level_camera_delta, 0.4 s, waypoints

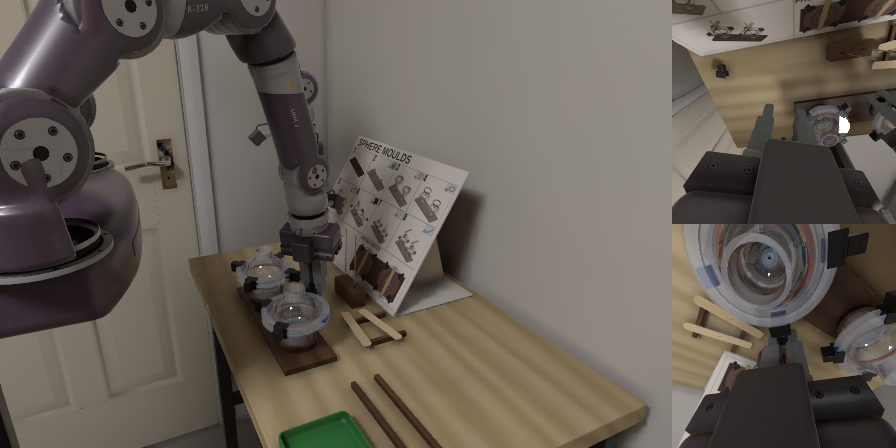R -40 408 764, 5 99 13, -94 0 34, 11. L -73 301 959, 0 100 0, 10 0 -100, 28. Base. Camera 483, 0 35 94, 100 1 0

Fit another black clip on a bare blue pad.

R496502490500500500489 L500500500 B500500500
